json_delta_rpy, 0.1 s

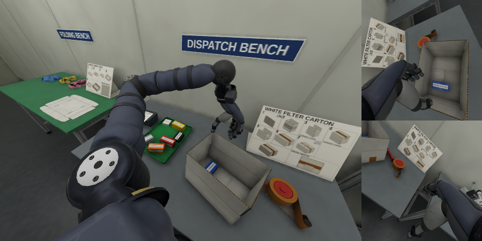R 360 -397 1129, 0 0 -100, 87 50 0, 96, tips 15 -12 123, 21 105 124, 4 107 125, -12 106 121, -28 104 102. L 433 232 1080, -26 16 -95, -67 68 29, 59, tips 15 -10 124, 21 -83 126, 4 -83 125, -13 -84 122, -28 -86 109. Base. Head 53 39. Camera 102 68 1413, 47 61 -63, 79 -61 0

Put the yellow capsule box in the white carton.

{"left": {"position": {"x": 7.0, "y": 12.2, "z": 1.0}, "rotation": {"roll": -0.2, "pitch": -0.2, "yaw": 4.0}}}
